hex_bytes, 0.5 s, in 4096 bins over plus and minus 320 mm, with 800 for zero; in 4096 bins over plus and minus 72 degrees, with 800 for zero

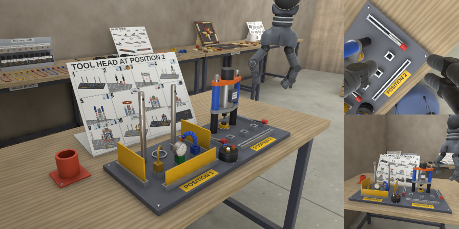R 338 218 891, -4 100 5, 98 5 -21, 70, tips 0 -47 176, 15 46 178, -15 46 178. Base. Camera 1213, 0 36 93, 100 0 0

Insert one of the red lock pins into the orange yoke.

7C0837A9183183858D896800800800800800800800800800800800800
